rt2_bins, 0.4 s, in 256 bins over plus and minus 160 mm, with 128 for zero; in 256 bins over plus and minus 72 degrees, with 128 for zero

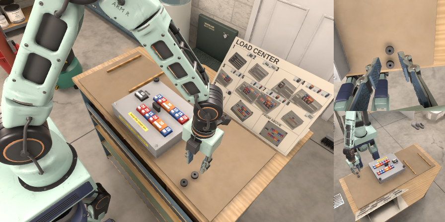R 383 -222 110, -1 0 -100, 14 -99 0, 42. Base. Camera 80 -432 774, 43 50 -75, 75 -66 -1

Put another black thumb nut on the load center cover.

0 128 127 113 128 128 128 177 128 128 128
